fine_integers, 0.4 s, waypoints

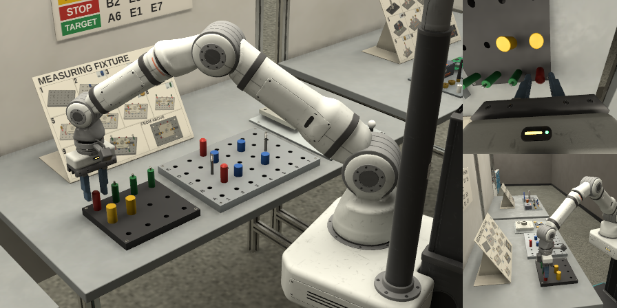R 682 207 69, -1 0 -100, 26 97 0, 35. Camera -390 1185 949, 49 -72 -48, -83 -56 0
68230,20655,6861,-4043,-31056,1,3518

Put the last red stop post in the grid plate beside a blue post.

68270,20656,5445,-4061,-31154,-137,3518
